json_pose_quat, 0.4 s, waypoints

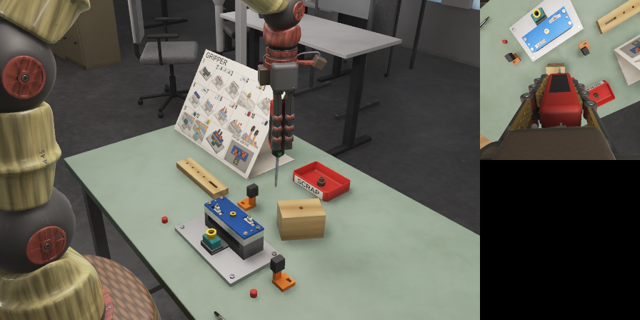R 596 22 263, 2 -1 -100, 60 80 0, 41. Camera -100 -562 735, 60 61 -51, 71 -70 0
{"arm": {"position": [0.596, 0.022, 0.263], "rotation": [0.009, 0.317, 0.948, -0.002], "gripper": 0.041}}

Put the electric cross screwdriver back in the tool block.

{"arm": {"position": [0.635, -0.029, 0.226], "rotation": [0.013, 0.325, 0.946, -0.005], "gripper": 0.031}}
